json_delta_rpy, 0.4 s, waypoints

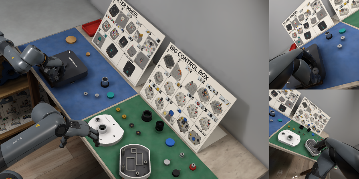R 465 -317 1073, 0 0 -100, 100 0 0, 96, tips 17 -13 122, 29 106 123, 6 107 125, -18 107 121. L 481 183 929, 0 0 -100, -87 -50 0, 27, tips 17 -25 124, 25 -68 125, 6 -69 124, -13 -40 66. Base. Camera 291 -1117 2180, 30 64 -71, 93 -35 8

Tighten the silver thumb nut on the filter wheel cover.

{"right": {"position": {"x": 0.1, "y": 0.0, "z": 0.0}}, "left": {"position": {"x": 0.0, "y": -0.1, "z": -0.1}, "rotation": {"roll": 0.0, "pitch": 0.0, "yaw": -0.1}, "grip": 0.07, "thumb": {"thumb_x": 0.9, "thumb_y": -14.8, "thumb_z": -1.9}, "index": {"index_x": -0.5, "index_y": 9.0, "index_z": -0.9}, "middle": {"middle_x": 0.0, "middle_y": 7.8, "middle_z": -0.9}, "ring": {"ring_x": 0.0, "ring_y": 0.0, "ring_z": -3.0}}}
